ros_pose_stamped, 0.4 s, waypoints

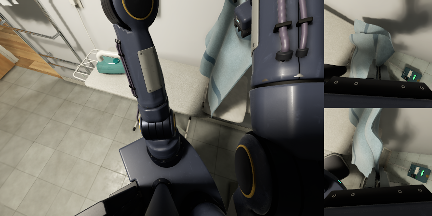R 374 217 1352, 49 -10 -87, 83 -24 50, 7. L 470 415 1353, 49 -14 -86, 80 -34 50, 6. Camera 1 59 1584, 20 39 -90, 89 -46 0
right_pose: {position: {x: 0.3743, y: 0.2168, z: 1.3522}, orientation: {x: 0.770, y: 0.583, z: 0.171, w: 0.194}}
right_gripper: {position: 0.0073}
left_pose: {position: {x: 0.4704, y: 0.4147, z: 1.3532}, orientation: {x: 0.800, y: 0.539, z: 0.167, w: 0.202}}
left_gripper: {position: 0.0059}

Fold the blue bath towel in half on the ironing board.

right_pose: {position: {x: 0.3624, y: 0.2437, z: 1.3459}, orientation: {x: 0.694, y: 0.675, z: 0.190, w: 0.165}}
right_gripper: {position: 0.0060}
left_pose: {position: {x: 0.3984, y: 0.4538, z: 1.3475}, orientation: {x: 0.725, y: 0.640, z: 0.185, w: 0.175}}
left_gripper: {position: 0.0026}
